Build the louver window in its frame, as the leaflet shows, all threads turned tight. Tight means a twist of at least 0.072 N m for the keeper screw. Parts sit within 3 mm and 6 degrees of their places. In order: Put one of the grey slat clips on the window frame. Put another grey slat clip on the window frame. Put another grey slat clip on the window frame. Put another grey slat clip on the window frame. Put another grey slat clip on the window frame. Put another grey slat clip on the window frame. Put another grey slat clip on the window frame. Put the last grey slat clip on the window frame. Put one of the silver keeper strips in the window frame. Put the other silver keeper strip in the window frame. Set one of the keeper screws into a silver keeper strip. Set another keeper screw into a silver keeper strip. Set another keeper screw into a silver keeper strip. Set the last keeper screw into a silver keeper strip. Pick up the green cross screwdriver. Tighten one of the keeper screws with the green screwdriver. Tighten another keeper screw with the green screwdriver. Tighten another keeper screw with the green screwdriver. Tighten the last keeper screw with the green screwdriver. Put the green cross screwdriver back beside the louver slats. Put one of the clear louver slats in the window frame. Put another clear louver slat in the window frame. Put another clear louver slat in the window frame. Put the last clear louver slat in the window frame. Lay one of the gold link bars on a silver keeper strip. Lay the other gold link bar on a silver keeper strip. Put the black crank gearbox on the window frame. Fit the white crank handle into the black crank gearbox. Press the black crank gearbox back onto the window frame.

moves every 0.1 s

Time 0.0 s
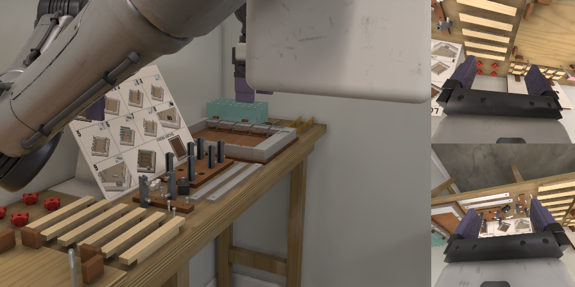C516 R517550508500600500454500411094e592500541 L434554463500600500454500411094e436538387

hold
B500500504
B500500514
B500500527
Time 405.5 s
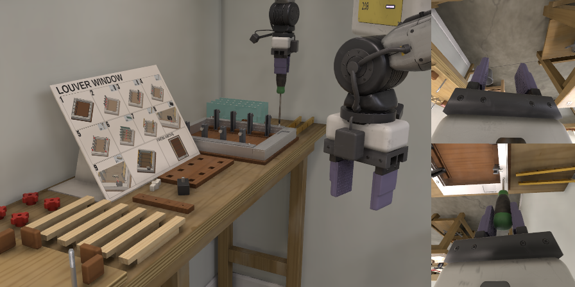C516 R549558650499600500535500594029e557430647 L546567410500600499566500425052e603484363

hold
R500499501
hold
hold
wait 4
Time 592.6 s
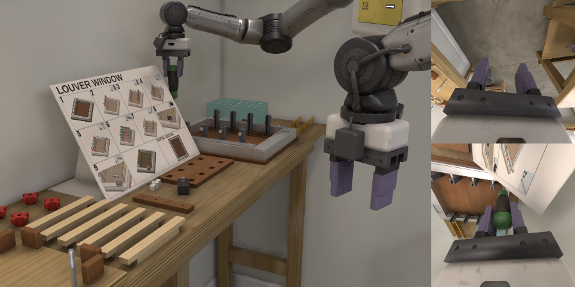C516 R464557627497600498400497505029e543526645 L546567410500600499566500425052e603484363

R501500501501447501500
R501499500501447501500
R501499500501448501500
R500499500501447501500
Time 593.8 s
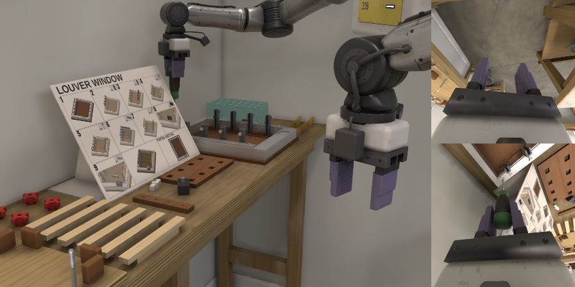C516 R465557627498600498566500425029e544515651 L546567410500600499566500425052e603484363

R500501500501464501500
R499500499501478500500
R500501499501491500500
R500500500500498500500
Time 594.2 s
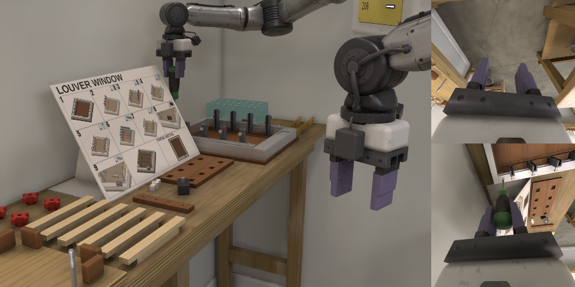C516 R464558627498600499588501453029e544515651 L546567410500600499566500425052e603484363

R500500501
hold
hold
R500501500
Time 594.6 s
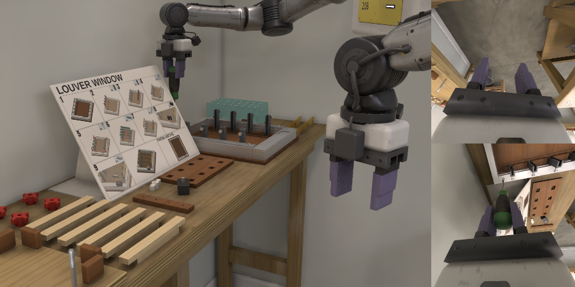C516 R464558627498600498588501453029e544515651 L546567410500600499566500425052e603484363

R500502500
R500503500
R500504500
R500504500500506500500
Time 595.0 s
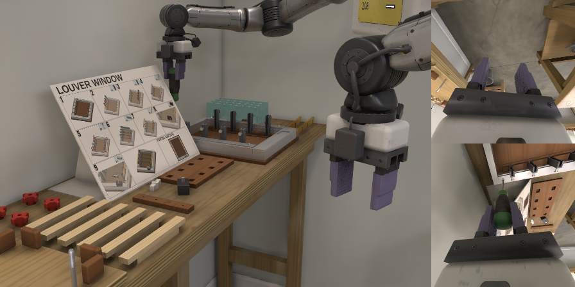C516 R464559627499600498588500453029e544515651 L546567410500600499566500425052e603484363

R499504499500516500500
R500504499500527500500
R500504500499538500500
R500504500499544500500
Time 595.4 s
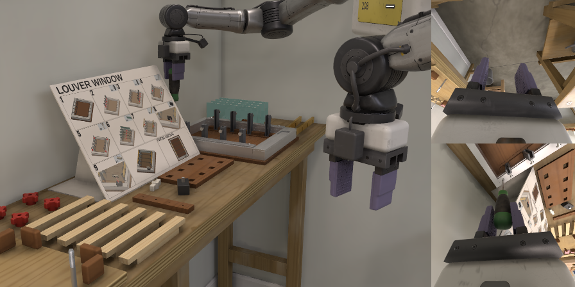C516 R464559627499600498559499419029e544516650 L546567410500600499566500425052e602484363

R500503500499546500500
R500503498500546500500
R500503500499546500500
R500503499499546500500
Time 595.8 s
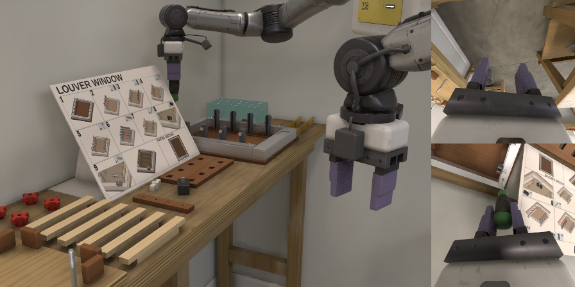C516 R464559627499600498496498400029e544519649 L546567410500600499566500425052e603484363

R500503499499546500500
R500503499499546500500
R499503499499546500500
R499503499499546500500
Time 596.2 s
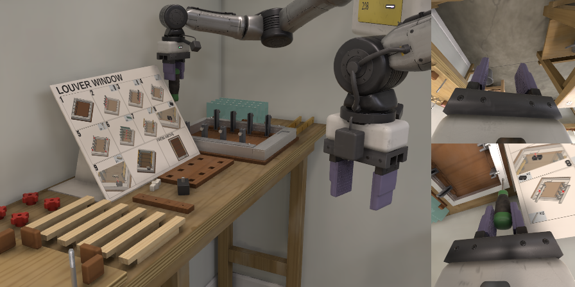C516 R464559627499600498435498424029e544522647 L546567410500600499566500425052e603484363

R499503499499546500500
R500503499499546501500
R501503501498546501500
R500503501498546501500
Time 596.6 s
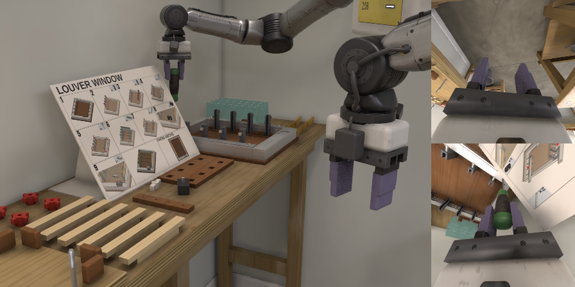C516 R464559627498600498402497481029e544526645 L546567410500600499566500425052e603484363

R499503499499546500500
R499503500499545500500
R499503500499539500500
R500503500499530501500
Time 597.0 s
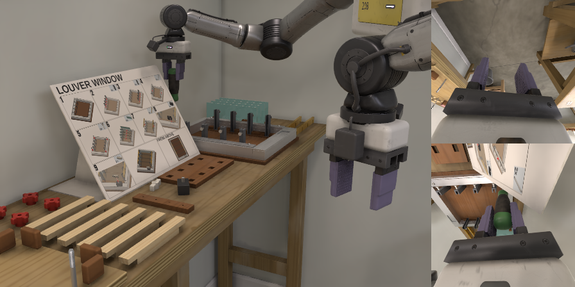C516 R464559627498600498408499540029e543531642 L546567410500600499566500425052e603484363

R500503499500517501500
R499503499500507501500
hold
hold
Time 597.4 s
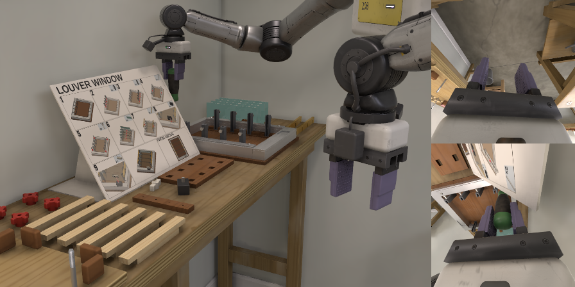C516 R464559627499600498413500549029e543532641 L546567410500600499566500425052e603484363

R501501500500498502500
R501500500500496502500e503494506
R500498500e501491508
R499497500
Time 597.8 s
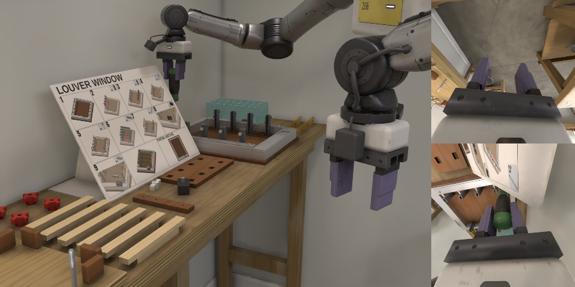C516 R464559627498600498411499546029e544530643 L546567410500600499566500425052e603484363

R499496499e499495503
R499496499
R500496500
R500496500500498500500
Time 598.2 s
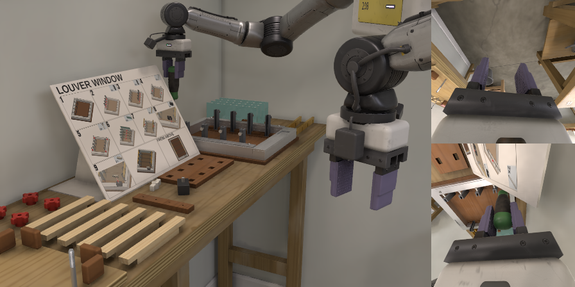C516 R464557627497600498411498546029e544529643 L546567410500600499566500425052e603484363

R500497501500489500500
R500499500501478500500
R499500500501464500500
R500499499501453501500
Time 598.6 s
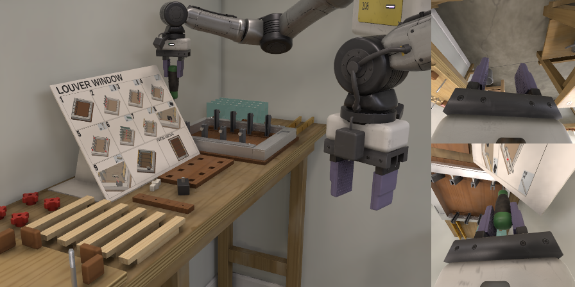C516 R464557626498600498400498507029e543527645 L546567410500600499566500425052e603484363

R500499500501448501500
R501500501501447501500
R501500500501447501500
R500499500501447501500
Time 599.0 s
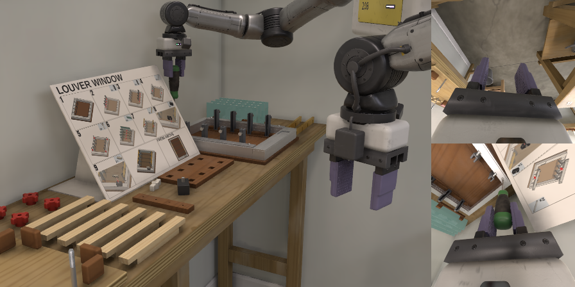C516 R464557627498600498419497442029e544522648 L546567410500600499566500425052e603484363

R500499500501448501500
R501499501501448501500
R500500501501447501500
R500500499502447501500
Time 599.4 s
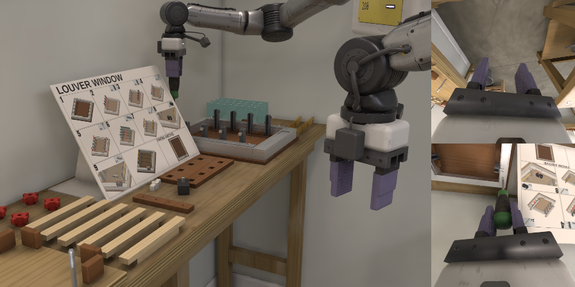C516 R464557627498600498493497400029e544519649 L546567410500600499566500425052e603484363

R501500499502447501500
R500500501501447501500
R500501501501447501500
R500501501501449501500
